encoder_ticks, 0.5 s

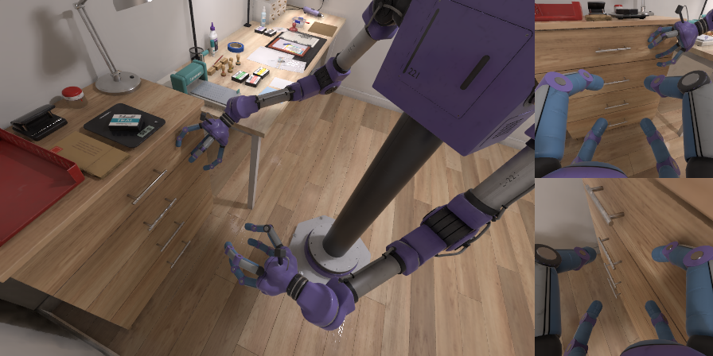R joints -4 28 87 61 -35 114, 661 -412 771, 82 18 -55, -20 -80 -56, 117, tips 0 -68 178, 69 0 179, 0 68 179, -69 0 179. L joints 11 3 72 -120 79 -160, 640 43 822, 39 -90 -21, -59 -41 69, 90, tips 0 55 179, 54 0 179, 0 -54 179, -54 0 179. Camera 767 313 1493, -35 -54 -77, -89 44 10
2005,2372,3043,2738,1649,3340,117,0,-68,178,69,0,179,0,68,179,-69,0,179,2178,2078,2864,684,2944,230,90,0,55,179,54,0,179,0,-54,179,-54,0,179

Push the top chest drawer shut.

1987,2374,3077,2733,1630,3387,186,0,-106,179,137,7,163,0,106,179,-106,0,179,2178,2077,2864,684,2944,230,158,0,93,179,94,0,179,0,-94,179,-94,0,179
